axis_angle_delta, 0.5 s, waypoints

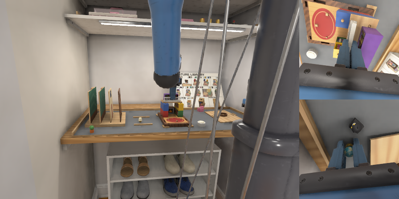R 395 -400 21, 0 0 -100, 2 100 0, 20. L 494 47 139, 2 0 -100, 100 -1 2, 7. Base. Camera -384 322 328, 96 -15 -22, -15 -99 2

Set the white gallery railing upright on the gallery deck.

right position: 0.0 0.0 0.0; rotation: -0.75 0.64 0.13 0.1; gripper: 1.7
left position: 0.0 0.0 0.1; rotation: -0.93 -0.35 -0.11 0.1; gripper: 1.5
base: 0.0 0.0 0.0
